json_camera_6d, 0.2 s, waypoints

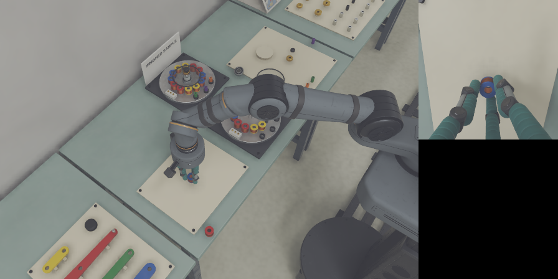R -59 120 1272, 2 54 84, -99 12 -5, 26. Base. Camera 2035, -2 -55 -84
{"arm": {"position": [-0.059, 0.120, 1.272], "rotation": [0.128, 0.833, -0.539, -0.991, 0.120, -0.052], "gripper": 0.026}, "base": [0.000, 0.000, 0.000]}

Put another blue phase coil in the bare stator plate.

{"arm": {"position": [-0.028, 0.083, 1.273], "rotation": [0.129, 0.830, -0.543, -0.991, 0.123, -0.047], "gripper": 0.017}, "base": [0.000, 0.000, 0.000]}
